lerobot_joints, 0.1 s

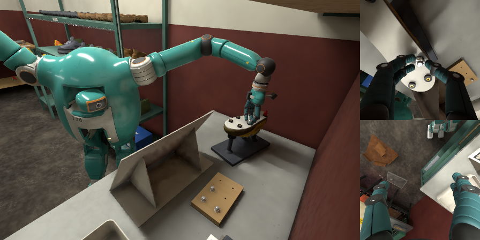R joints -5 147 35 84 -35 101 114, 365 -306 468, 0 0 -100, 0 100 0, 126, tips 0 -75 146, 12 74 147, -12 74 147. L joints 90 131 -101 83 -69 80 -37, 173 716 198, 0 0 -100, 100 -6 0, 19, tips 0 19 145, 12 -17 147, -12 -18 146. Torso joints 479. Base. Camera 850 334 600, -86 8 -51, 7 100 4
{"right_j1.pos": -4.9, "right_j2.pos": 146.9, "right_j3.pos": 34.9, "right_j4.pos": 83.6, "right_j5.pos": -35.5, "right_j6.pos": 101.1, "right_j7.pos": 113.7, "right_grip.pos": 100, "right_thumb_x.pos": 0.0, "right_thumb_y.pos": -74.9, "right_thumb_z.pos": 145.6, "right_index_x.pos": 11.5, "right_index_y.pos": 73.6, "right_index_z.pos": 146.7, "right_middle_x.pos": -11.5, "right_middle_y.pos": 73.6, "right_middle_z.pos": 146.7, "left_j1.pos": 89.6, "left_j2.pos": 131.2, "left_j3.pos": -101.0, "left_j4.pos": 82.9, "left_j5.pos": -68.7, "left_j6.pos": 80.5, "left_j7.pos": -37.0, "left_grip.pos": 15, "left_thumb_x.pos": 0.0, "left_thumb_y.pos": 18.6, "left_thumb_z.pos": 145.3, "left_index_x.pos": 11.5, "left_index_y.pos": -17.1, "left_index_z.pos": 146.6, "left_middle_x.pos": -11.5, "left_middle_y.pos": -17.8, "left_middle_z.pos": 146.4, "t1.pos": 478.6, "forward.pos": 0.0, "left.pos": 0.0, "turn_left.pos": 0.0}

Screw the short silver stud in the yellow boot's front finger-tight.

{"right_j1.pos": -4.9, "right_j2.pos": 146.9, "right_j3.pos": 34.9, "right_j4.pos": 83.7, "right_j5.pos": -35.5, "right_j6.pos": 101.1, "right_j7.pos": 113.7, "right_grip.pos": 100, "right_thumb_x.pos": 0.0, "right_thumb_y.pos": -74.9, "right_thumb_z.pos": 145.6, "right_index_x.pos": 11.5, "right_index_y.pos": 73.6, "right_index_z.pos": 146.8, "right_middle_x.pos": -11.5, "right_middle_y.pos": 73.6, "right_middle_z.pos": 146.8, "left_j1.pos": 89.6, "left_j2.pos": 131.2, "left_j3.pos": -100.9, "left_j4.pos": 82.9, "left_j5.pos": -68.7, "left_j6.pos": 80.5, "left_j7.pos": -37.0, "left_grip.pos": 9, "left_thumb_x.pos": 0.0, "left_thumb_y.pos": 14.8, "left_thumb_z.pos": 145.3, "left_index_x.pos": 11.5, "left_index_y.pos": -12.1, "left_index_z.pos": 146.6, "left_middle_x.pos": -11.5, "left_middle_y.pos": -13.8, "left_middle_z.pos": 146.4, "t1.pos": 478.6, "forward.pos": 0.0, "left.pos": 0.0, "turn_left.pos": 0.0}
